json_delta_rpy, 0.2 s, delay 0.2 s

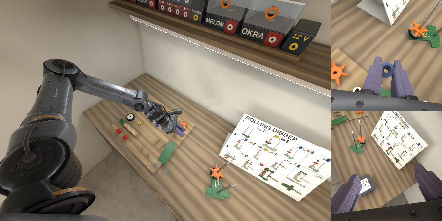R 542 -398 553, 30 66 -69, 94 -10 32, 94. L 461 318 188, 52 -48 -71, -68 -73 0, 20. Base. Camera 200 63 837, 32 52 -79, 85 -53 0

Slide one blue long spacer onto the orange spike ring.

{"left": {"position": {"x": 10.2, "y": -42.1, "z": 15.9}, "grip": 0.10}}
